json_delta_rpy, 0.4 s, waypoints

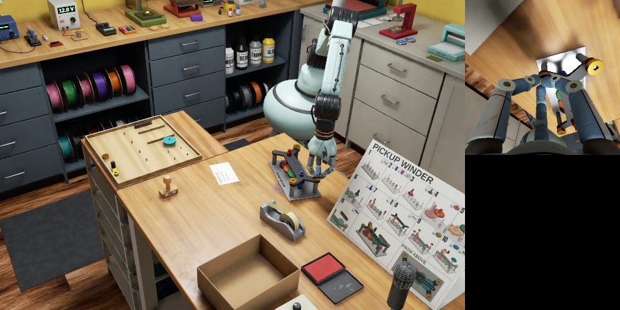R 178 -564 891, 1 -2 -100, -100 6 -1, 6, tips 0 -12 146, 5 3 143, -14 5 147. Base. Camera 532 -1816 1824, -40 73 -56, 87 49 1

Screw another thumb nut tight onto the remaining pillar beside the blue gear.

{"arm": {"position": {"x": -1.2, "y": -0.7, "z": -6.6}, "rotation": {"roll": 0.2, "pitch": 0.2, "yaw": 0.0}, "grip": 0.16, "thumb": {"thumb_x": 0.0, "thumb_y": -1.5, "thumb_z": 0.8}, "index": {"index_x": 21.4, "index_y": 8.2, "index_z": 8.2}, "middle": {"middle_x": 4.8, "middle_y": 8.0, "middle_z": -0.1}}, "base": {"forward": 0.1, "left": 0.0, "turn_left": 0.0}}
